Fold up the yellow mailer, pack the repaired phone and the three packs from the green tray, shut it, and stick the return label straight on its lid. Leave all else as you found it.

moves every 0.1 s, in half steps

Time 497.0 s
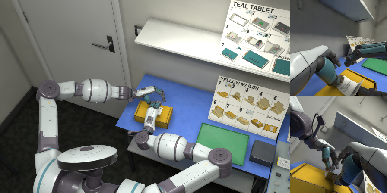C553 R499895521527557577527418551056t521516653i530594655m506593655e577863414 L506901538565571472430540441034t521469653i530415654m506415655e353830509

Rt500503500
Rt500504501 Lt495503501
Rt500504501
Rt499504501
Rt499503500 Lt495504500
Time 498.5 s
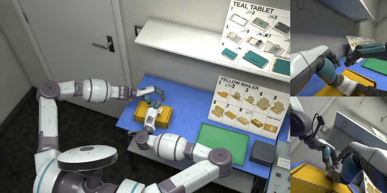C553 R498895521527557577527418551049t521523653i530594655m506593655e577863414 L506901538565571472430540441034t521469653i530415654m506415655e353830509

hold
hold
Lt495504500
hold
hold
Rt499499501
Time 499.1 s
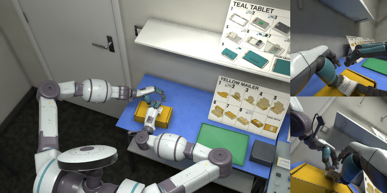C553 R498895521527557577527418551050t521523653i530594655m506593655e577863414 L506901538565571472430540441034t521470652i530415654m506415655e353830509

Lt495503501
hold
hold
hold
hold
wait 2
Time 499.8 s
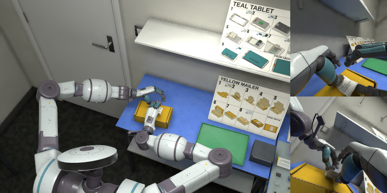C553 R498895521527557577527418551051t521522654i530594655m506593655e577863414 L506901538565571472430540441034t521469653i530415654m506415655e353830509

Rt499501499
hold
hold
hold
Lt494504501
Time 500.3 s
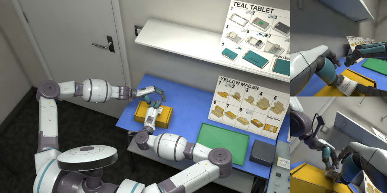C553 R498895521527557577527418551050t521523653i530594655m506593655e577863414 L506901538565571472430540441034t521469653i530415654m506415655e353830509

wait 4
Lt495504500
hold
hold
hold
Lt495505499
hold
